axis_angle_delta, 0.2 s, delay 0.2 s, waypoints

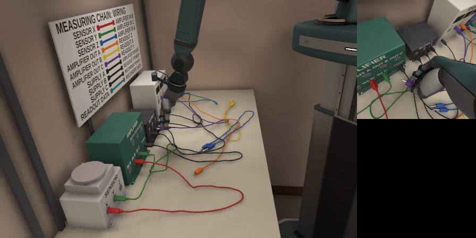R 476 -316 125, 38 40 -83, -12 -87 -47, 8, tips 13 35 123, 24 57 125, 6 59 125. Base. Camera 751 503 567, -34 -83 -44, -91 41 -9

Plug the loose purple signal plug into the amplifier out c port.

position: 0.1 -0.7 2.0; rotation: 0.42 0.16 -0.89 24.4; gripper: 0.0; thumb: 0.3 2.4 -1.0; index: -0.3 -1.2 -0.5; middle: -0.1 -1.1 -0.5
base: 0.0 0.0 0.0
